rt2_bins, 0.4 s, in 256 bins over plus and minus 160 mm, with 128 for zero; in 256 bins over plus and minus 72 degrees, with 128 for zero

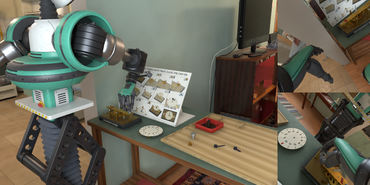R 406 22 921, 1 -1 -100, -97 -24 -1, 18, tips 15 31 123, 24 61 125, 6 66 125, -10 40 65, -21 39 58. L 229 381 942, 0 1 -100, -100 0 0, 96, tips 15 12 123, 21 -106 124, 4 -106 125, -13 -107 122, -28 -104 102. Base. Camera -470 -890 1390, 69 66 -29, 68 -73 -5

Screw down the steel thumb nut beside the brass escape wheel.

0 128 128 128 129 127 90 250 128 130 128 128 128 128 128 127 129 128 128 126 128 128 127 128 128 128 128 128 128 0 128 128 128 128 128 128 128 128 128 128 128 128 128 128 128 128 128 128
